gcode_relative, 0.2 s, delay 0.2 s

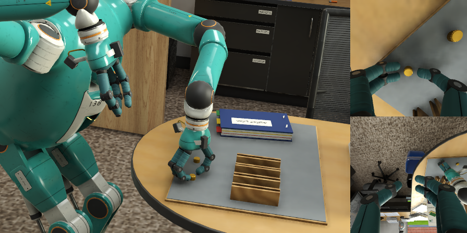R 415 -394 1033, 36 8 -93, -25 97 -1, 27, tips 0 -23 146, 12 21 147, -12 21 147. L 492 -129 750, -1 0 -100, 47 88 -1, 30, tips 0 24 130, 12 -23 130, -12 -23 130. Base. Camera 971 -1397 1521, -36 84 -40, 91 42 6

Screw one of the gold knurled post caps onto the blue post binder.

T2 G91 G1 X1.8 Y-0.7 Z-4.6 A0.0 B0.0 C0.0 S30.1
